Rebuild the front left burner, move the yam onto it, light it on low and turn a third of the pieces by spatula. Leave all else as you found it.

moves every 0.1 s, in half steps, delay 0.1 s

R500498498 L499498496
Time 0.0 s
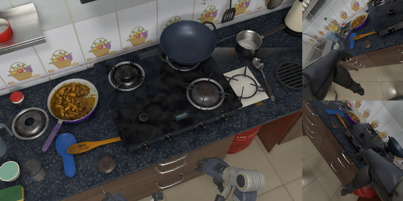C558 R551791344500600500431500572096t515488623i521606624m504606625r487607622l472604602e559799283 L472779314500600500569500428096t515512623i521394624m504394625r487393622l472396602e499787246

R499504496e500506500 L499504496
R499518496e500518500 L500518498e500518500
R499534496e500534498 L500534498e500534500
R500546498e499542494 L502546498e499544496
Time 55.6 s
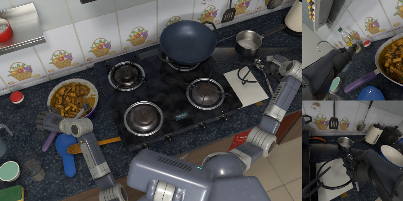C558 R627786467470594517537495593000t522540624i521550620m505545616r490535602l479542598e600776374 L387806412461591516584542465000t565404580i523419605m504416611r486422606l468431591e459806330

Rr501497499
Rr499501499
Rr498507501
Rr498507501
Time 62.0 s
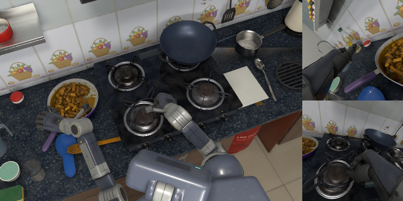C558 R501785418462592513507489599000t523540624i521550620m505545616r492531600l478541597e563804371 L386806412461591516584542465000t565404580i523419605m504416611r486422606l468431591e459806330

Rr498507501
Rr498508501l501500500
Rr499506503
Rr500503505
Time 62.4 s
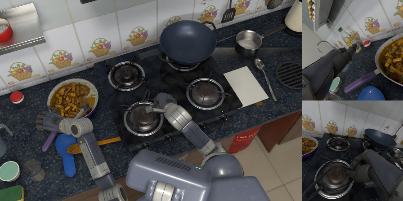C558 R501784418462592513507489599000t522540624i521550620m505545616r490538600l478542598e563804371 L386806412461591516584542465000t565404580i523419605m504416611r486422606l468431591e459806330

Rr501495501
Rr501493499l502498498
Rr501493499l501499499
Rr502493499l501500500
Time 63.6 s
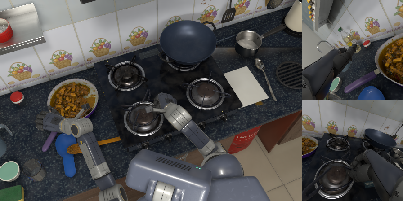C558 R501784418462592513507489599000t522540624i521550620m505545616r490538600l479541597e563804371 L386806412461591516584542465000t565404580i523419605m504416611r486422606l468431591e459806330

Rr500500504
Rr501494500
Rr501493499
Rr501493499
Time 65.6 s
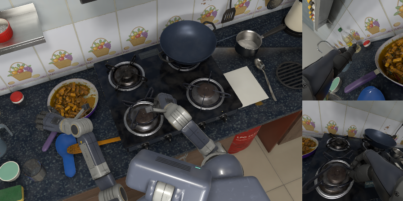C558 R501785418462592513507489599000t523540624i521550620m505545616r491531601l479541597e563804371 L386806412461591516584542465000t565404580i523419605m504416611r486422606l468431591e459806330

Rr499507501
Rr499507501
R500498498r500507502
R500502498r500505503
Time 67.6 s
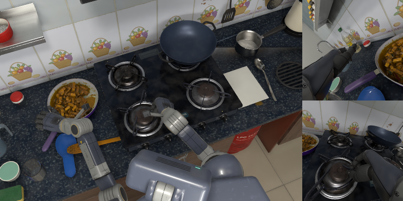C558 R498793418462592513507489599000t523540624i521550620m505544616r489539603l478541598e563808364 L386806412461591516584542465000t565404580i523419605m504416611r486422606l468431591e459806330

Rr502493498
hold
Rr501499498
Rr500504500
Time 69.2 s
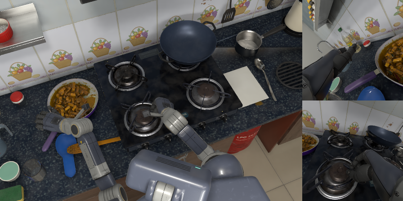C558 R498793418462592513507489599000t523540624i521550620m505544616r491531601l479541597e563808364 L386806412461591516584542465000t565404580i523419605m504416611r486422606l468431591e459806330

Rr499507501
Rr498507501
Rr498508502
Rr499507504
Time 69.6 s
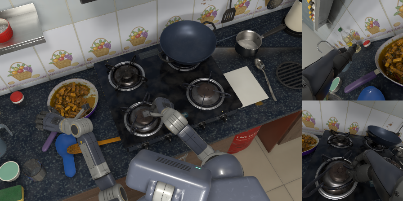C558 R498793418462592513507489599000t523541624i521550620m505544616r491536600l479541597e563808364 L386806412461591516584542465000t565404580i523419605m504416611r486422606l468431591e459806330

Rr500504506
Rr501497502
Rr500493499
Rr501492499
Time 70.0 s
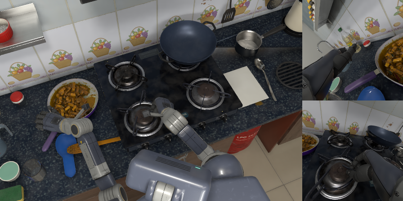C558 R498793418462592513507489599000t523541624i521550620m505544616r489540603l478542598e563808364 L386806412461591516584542465000t565404580i523419605m504416611r486422606l468431591e459806330

Rr502493499
Rr502494498
Rr502497497
Rr501502498
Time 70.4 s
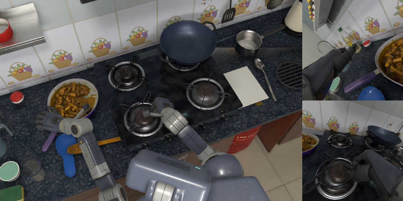C558 R498793418462592513507489599000t523540624i521550620m505544616r491532602l479541597e563808364 L386806412461591516584542465000t565404580i523419605m504416611r486422606l468431591e459806330

Rr499507501
Rr498507501
Rr498507502
Rr498507504
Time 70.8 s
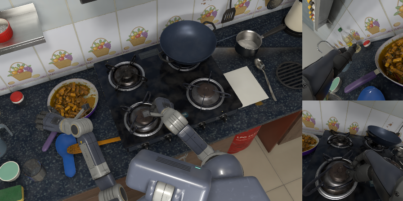C558 R498793418462592513507489599000t523541624i521550620m505544616r491536600l479541597e563808364 L386806412461591516584542465000t565404580i523419605m504416611r486422606l468431591e459806330

Rr499505506
Rr499500504
Rr501494500
Rr500493499
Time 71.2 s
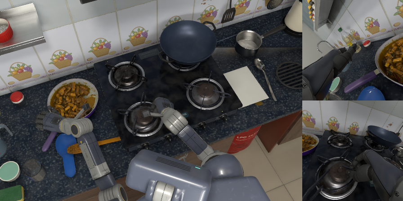C558 R498793418462592513507489599000t523541624i521550620m505544616r489540603l478542598e563808364 L386806412461591516584542465000t565404580i523419605m504416611r486422606l468431591e459806330

Rr501492499
Rr501493497
Rr502496497
Rr501501496
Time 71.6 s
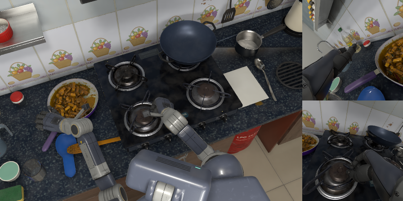C558 R498793418462592513507489599000t523540624i521550620m505544616r490532602l479541598e563808364 L386806412461591516584542465000t565404580i523419605m504416611r486422606l468431591e459806330

Rr500506500
Rr499507501
Rr498508502
Rr498506504
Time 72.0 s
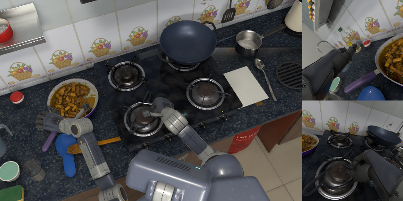C558 R498793418462592513507489599000t523541624i521550620m505544616r491536599l479541597e563808364 L386806412461591516584542465000t565404580i523419605m504416611r486422606l468431591e459806330

Rr499504506
Rr500498503
Rr501493499
Rr501493499
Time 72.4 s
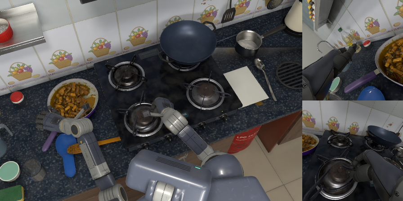C558 R498793418462592513507489599000t523541624i521550620m505544616r489540603l478542598e563808364 L386806412461591516584542465000t565404580i523419605m504416611r486422606l468431591e459806330

Rr502493498
Rr502495498
Rr502498498
Rr500503499
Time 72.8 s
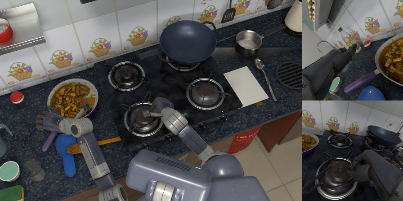C558 R498793418462592513507489599000t523540624i521550620m505544616r491531601l479541597e563808364 L386806412461591516584542465000t565404580i523419605m504416611r486422606l468431591e459806330

Rr498507501
Rr498507501
Rr498508502
R499502496r499507504
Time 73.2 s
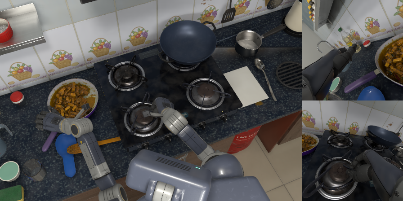C558 R498793418462592513507489599000t523541624i521550620m505544616r490536600l479541597e563808364 L386806412461591516584542465000t565404580i523419605m504416611r486422606l468431591e459806330

R499508496r500504506
R498512498r501497502
R498516498r501493499
R501516496r501493499
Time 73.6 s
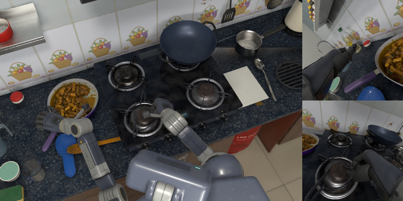C558 R498795418462592513507489599000t523541624i521550620m505544616r489540603l478542598e563809362 L386806412461591516584542465000t565404580i523419605m504416611r486422606l468431591e459806330

R505518493r502493498
R507518493r501498499
R507518495r500501499
R507520493r499504499
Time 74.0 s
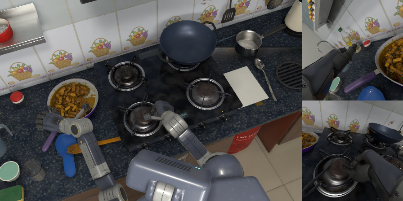C558 R499800417462592513507489599000t523541624i521549620m505544616r491533602l479541597e563813354 L386806412461591516584542465000t565404580i523419605m504416611r486422606l468431591e459806330

R505520493r499503500
R503518494r500501500
R505518495
R503516496
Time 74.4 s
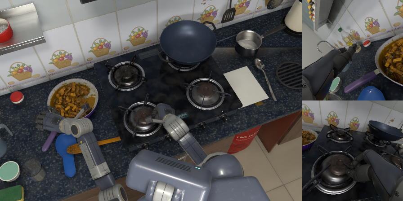C558 R500803416462592513507489599000t523541624i521550620m505544616r490536602l479541598e562815349 L386806411461591516584542465000t565404580i523419605m504416611r486422606l468431591e459806330

R501516496
R500508498
hold
hold
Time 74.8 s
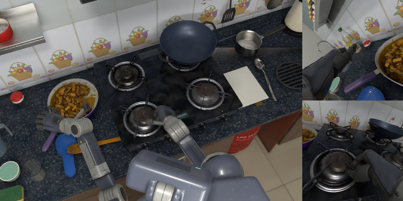C558 R500806416462592513507489599000t524541624i521550620m505544616r490536602l479541598e561816345 L386806412461591516584542465000t565404580i523419605m504416611r486422606l468431591e459806330

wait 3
R502500500
R504500499
hold
hold
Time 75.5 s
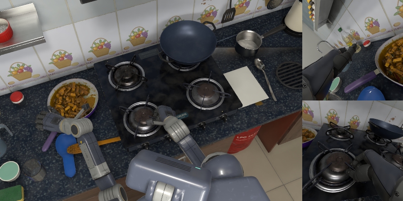C558 R501806416462592513507489599000t524541624i521550620m505544616r490536602l479541598e561816344 L386806412461591516584542465000t565404580i523419605m504416611r486422606l468431591e459806330

Rt499510497m500503503r500501503l500502502
Rt496484500m499514508r498511509l498511506
Rt496481501m500513507r499512509l498512506
Rt497480500m500512504r499513509l499512506
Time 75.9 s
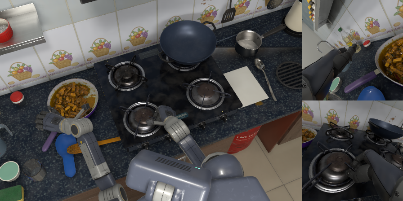C558 R501806416462592513507489599000t522534625i520545618m504553622r489542608l477547602e561816344 L386806412461591516584542465000t565404580i523419605m504416611r486422606l468431591e459806330

Rt498486500i500496498m500512502r499514508l499513504
Ri500498499m499511502r499514507l498513503
Rt500496500r499515506l497513503
Rt500498500r499512504l498510502
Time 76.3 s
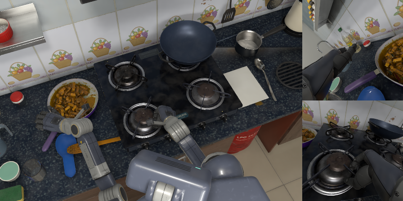C558 R501806416462592513507489599022t519517625i520540615m504567625r488560618l475564607e561816344 L386806412461591516584542465000t565404580i523419605m504416611r486422606l468431591e459806330

Rl498508501
Rr500503501
hold
hold
hold
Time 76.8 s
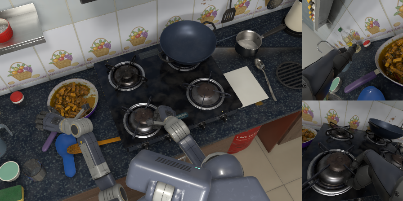C558 R501806416462592513507489599024t519515625i520540615m504569625r488569621l472574609e561816344 L386806412461591516584542465000t565404580i523419605m504416611r486422606l468431591e459806330

R508500497t496505500i501521508m500504500r500505500l500502500
R512500496t496501500i500546510m500509500r500509500l500506500
R510498497t495500500i501538508
Ri499519502l500504500
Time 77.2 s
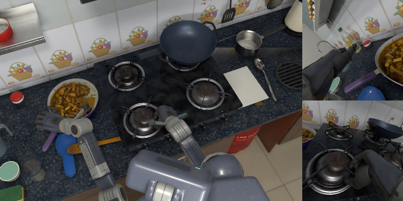C558 R502806416462592513507489599040t517518625i521571625m504575625r488576622l472578609e561816343 L386806411461591516584542465000t565404580i523419605m504416611r486422606l468431591e459806330

Ri500501500
Rt500499500i500497500
R500494498
R502486498
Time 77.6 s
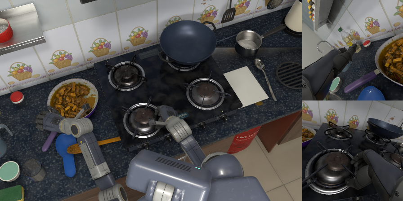C558 R502806416462592513507489599047t514516625i521578626m504578625r488578621l472580609e561816343 L386806412461591516584542465000t565404580i523419605m504416611r486422606l468431591e459806330

R502474498
R500460498
R502450498e519474570
R502446498
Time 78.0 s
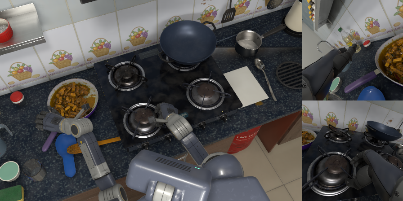C558 R503800416462592513507489599047t515516625i521578625m504578625r488578621l472580609e563814349 L386806412461591516584542465000t565404580i523419605m504416611r486422606l468431591e459806330

R502452498
R500462498
R498478498
hold
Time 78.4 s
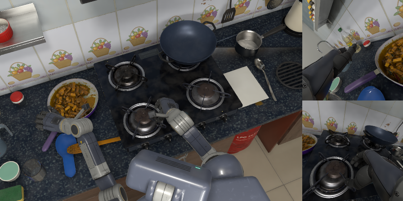C558 R503790416462592513507489599047t515516625i521578625m504578625r488578621l472580609e565809362 L386806412461591516584542465000t565404580i523419605m504416611r486422606l468431591e459806330

hold
hold
R498494502502490498500 L490516503500498500500
R497488508503480496500 L479534509
R496484513507474491500 L468548514500498500500
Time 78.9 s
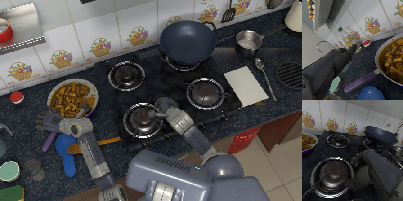C558 R503790416462592512504489599047t515516625i521578625m504578625r488578621l472580609e565808364 L386808412461591516584542465000t565404580i523419605m504416611r486422606l468431591e459806330

R494482513509470489500 L466558517500498500500
R492478515509466491500 L473560512502498500500
R492478515509466491500 L483558506
R494476515509466491500 L492558503
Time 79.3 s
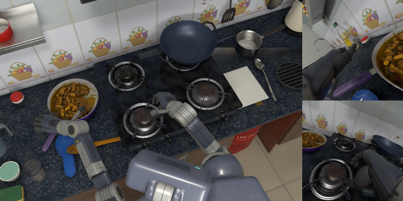C558 R501786420467594509481484597047t515516625i521578625m504578625r488578621l472580609e568804369 L379820415461591515584542467000t565404580i523419605m504416611r486422606l468432591e456806331

R494476515509466489500 L498556498
R492478515509466489500e518468532 L502554498
R492480515507466491500 L506548497
R492480513507466491500 L513534494
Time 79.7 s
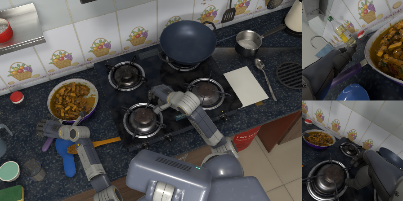C558 R500782424473596507455481587047t515516625i521578625m504578625r488578621l472580609e571798376 L378832416461591516584542467000t565404580i523419605m504416611r486422606l468432591e455808328

R492478513509466491500 L519518491500498500500
R492478513509466491500 L519508491
R492478513509466491500 L515504494
R494480513509466489500
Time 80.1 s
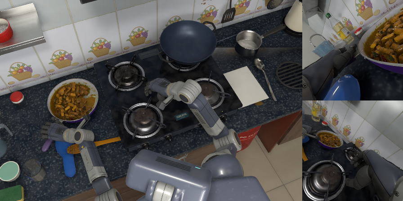C558 R498777427478597506432480571047t515516625i521578625m504578625r488578621l472580609e573791382 L381838415461591515585542468000t565404580i523419605m504416611r486422606l468432591e456809326

R494480515509468489500
R493482511507472493500
R495486507505478495500
R498492502503488496500
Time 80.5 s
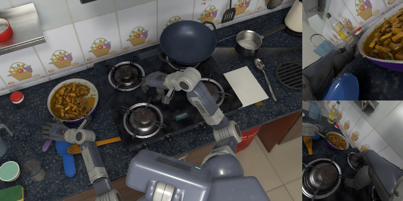C558 R497773431484598507416482551047t515516625i521578625m504578625r488578621l472580609e572784387 L382838415461591515585542468000t564404579i523419605m504416611r486422606l468432591e456809325

hold
hold
R500500498 Lt500501501
hold
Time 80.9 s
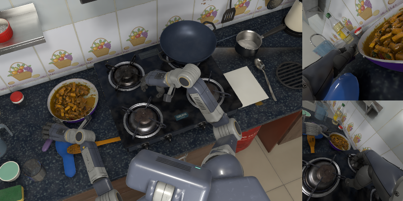C558 R497772431485599508413483546047t515516625i521578625m504578625r488578621l472580609e572783389 L382838415461591516585542468000t564404579i523419605m504416611r486422606l468432591e456809325

hold
hold
Lt501501501
Li500513493m500515492r501514492l502511493
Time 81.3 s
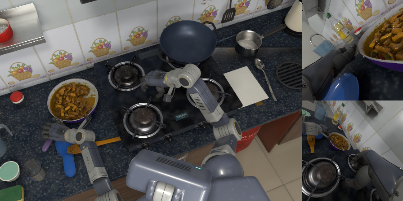C558 R497773431485599508413483547047t515516625i521578625m504578625r488578621l472580609e572783388 L382838415461591515585542468000t564404579i523419605m504416611r486422606l468432591e456809325

Lt501500500
Li499512492m500514492r501513492l501510493
Li499510491m501511490r501511490l501508492
Li500509491m501510490r501509490l501507491
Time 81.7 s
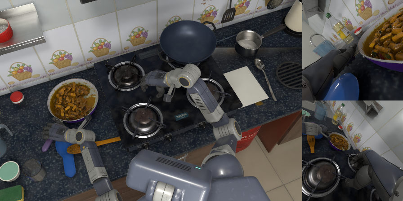C558 R497773431485599508413483547047t515516625i521578625m504578625r488578621l472580609e572783388 L382838415461591515585542468000t565404579i523432598m504430603r487435598l470442584e456809325

Li500508490m500508489r500508489l500501500
Li500506490m500507489r500506489l499497503
Li500506490m500506489r500506489
Li500501500m500507488r500506489
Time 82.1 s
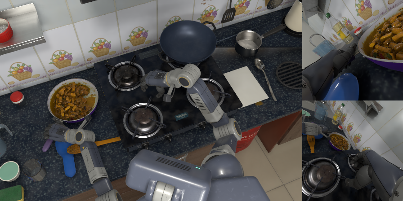C558 R497773431485599508413483547047t515516625i521578625m504578625r488578621l472580609e572783388 L382838415461591516585542468000t565404579i522443585m505442589r488446584l470446581e456809325

Li500499503m500507488
Li500500499m500503495r499500500l500501499
Li500501499m500500499r500500499
Li500501498m500500499l501502498
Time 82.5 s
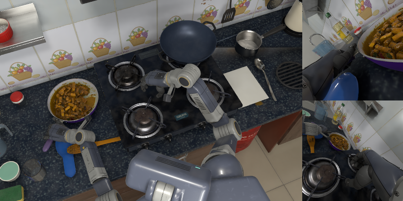C558 R497773431485599508413483547047t515516625i521578625m504578625r488578621l472580609e572783388 L382838415461591516585542468000t565403578i522444585m505450578r488452575l470444581e456810325

L502494498i500501498
Li500502497m500501497r500500498l500502498
Li500502497r500500497l500502498
Li500502497m500501497l500502498
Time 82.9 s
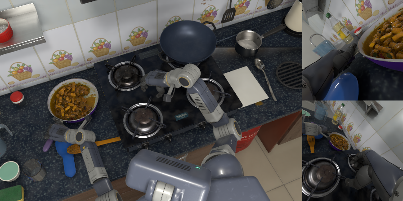C558 R497773431485599508413483547047t515516625i521578625m504578625r488578621l472580609e572783388 L383838415461591516585542468000t565403578i522446582m505450579r488452575l470447579e456810325

Li500502497m500501496r500501497
L499496496498500500500i500501497l500501499
Li500501497m500501496r500501497l500501499
Li500501497
Li500501497m500501496r500501497l500501499
Li500501497l500501499
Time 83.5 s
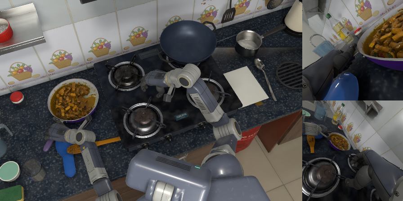C558 R497773431485599508413483547047t515516625i521578625m504578625r488578621l472580609e572783388 L383838415461590516584543467000t565403578i522449579m505452576r488455573l470449576e456810325

Li500501497
Li500501497m500501496r500500497l500501499
L500494498506498497500i500501497
L500490500513498494500i500501497r500500497l501501499
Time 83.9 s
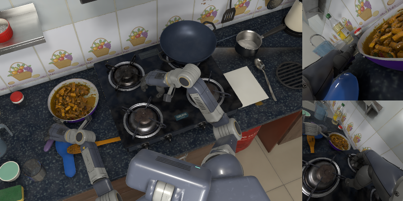C558 R497773431485599508413483547047t515516625i521578625m504578625r488578621l472580609e572783388 L383838415461590517584543467000t565403578i522450578m505453575r488456571l470450575e456810325

L502486502517500494500i500501497m500501496r500500497l501501499
L502480504519500493500i500501496r500500497
L502476504521498491500m500500496r500500497l500501499
L502464504523498493500t497499500i500500496m500500496r500500497
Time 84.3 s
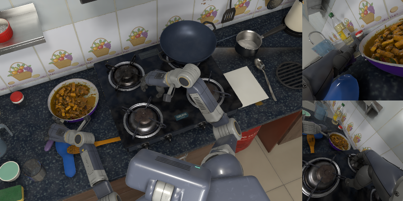C558 R497773431485599508413483547047t515516625i521578625m504578625r488578621l472580609e572783388 L383836416464589527586543472000t565404579i522453578m505456573r488457568l471450575e456811323

L502456504518500498500t496499500i500500495m500500496r500500497l500501499
L500452502513500504500t496498500l500501499
L498450500513500508500t495498499i501499493m500499495r500500497l500501499
L498452498513500510500t495498499m500499495l500501499
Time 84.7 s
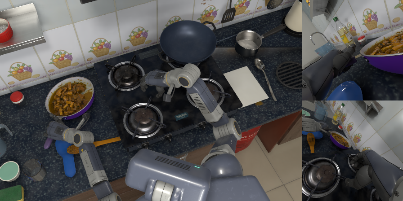C558 R497773432485599508413483547047t515516625i521578625m504578625r488578621l472580609e572783388 L383829418462587532585547475000t561403579i521455580m505458573r488458566l471451574e456811322

L498458498513500510500i501499492r500500497l500501499
L502466500515500506500t497499499m500499495l500501499
L502478498512500502500m500499495r500500497l500501499
Lt498499500i500498492l500501499
